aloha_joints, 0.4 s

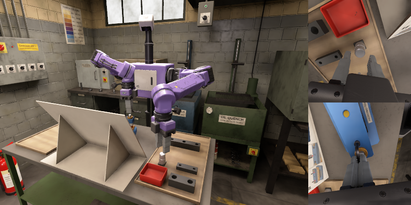R joints 117 -2 71 77 94 93 120, 464 101 154, 0 2 -100, -97 -22 0, 5. L joints 105 46 67 68 -45 -99 19, 609 356 89, 0 0 -100, -50 -87 0, 37. Torso joints 779. Base. Camera 1122 577 453, -85 -43 -30, -45 89 -1
[1.832, 0.810, 1.162, 1.195, -0.791, -1.730, 0.338, 0.39, 2.037, -0.034, 1.244, 1.335, 1.636, 1.630, 2.095, 0.05, 0.779, 0.000, 0.000, 0.000]

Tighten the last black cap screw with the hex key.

[1.832, 0.811, 1.162, 1.196, -0.791, -1.730, 0.339, 0.39, 2.037, -0.035, 1.243, 1.334, 1.636, 1.630, 2.094, 0.17, 0.779, 0.000, 0.000, 0.000]
